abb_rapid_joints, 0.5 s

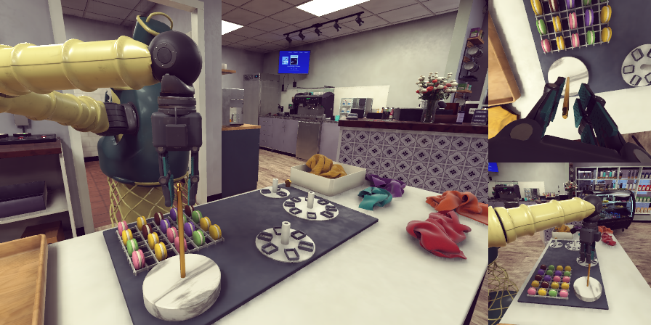R joints 109 50 78 87 101 94 -108, 822 -345 1016, 0 -1 -100, 58 81 -1, 27. Torso joints 555. Camera 1190 -568 1180, -66 71 -24, 73 68 2
MoveAbsJ [108.9,50.0,78.1,87.2,101.5,93.5,-108.1], vmax, fine, tool0;
g_MoveTo 27.1;
Set_torso [555.2];

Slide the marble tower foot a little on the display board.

MoveAbsJ [109.0,49.9,78.2,87.1,101.8,93.7,-108.1], vmax, fine, tool0;
g_MoveTo 0.5;
